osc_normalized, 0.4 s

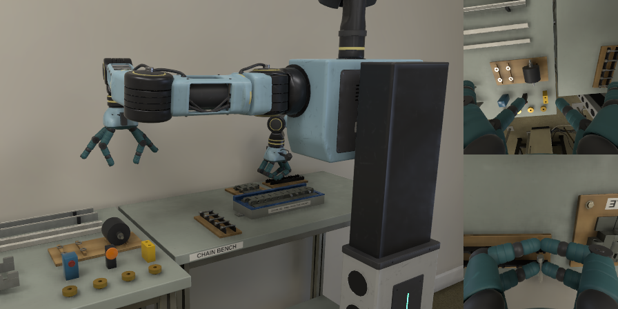R 552 -157 25, 5 0 -100, 3 100 0, 0, tips 19 -7 108, 19 7 108, -19 8 109, -19 -9 109. L 372 474 221, 0 0 -100, -11 -99 0, 112, tips 19 92 115, 19 -92 115, -19 -32 131, -19 31 132. Base. Camera -739 828 483, 83 -51 -22, -52 -85 1

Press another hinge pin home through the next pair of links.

[-0.234, 0.104, 0.249, 0.000, 0.007, 0.013, 1.00, 0.000, 0.000, 0.000, 0.000, 0.000, 0.000, 0.000, 0.000, 0.000, 0.000, 0.000, 0.000, 0.000, 0.000, 0.000, 0.000, 0.000, 0.000, -1.00, 0.000, 0.000, 0.000, 0.000, 0.000, 0.000, 0.000, 0.000, 0.000, 0.000, 0.000, 0.000, 0.000, 0.000, 0.000]
